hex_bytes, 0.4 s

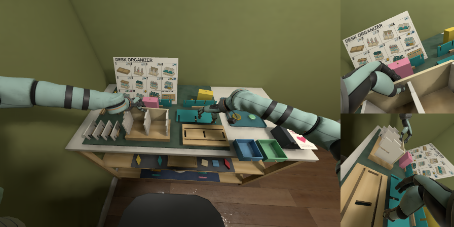R 186 471 370, 0 100 0, -85 0 53, 54, tips 12 6 104, 17 73 105, 3 73 105. L -143 448 422, 38 92 8, 12 4 -99, 1, tips 13 -31 104, 18 -44 106, 2 -46 105. Base. Camera 1383, 0 75 66, 100 0 0

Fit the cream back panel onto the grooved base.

80080080080080080053480080080080080080080080080082480F811800800800FFF800800800800800800800800800800800800
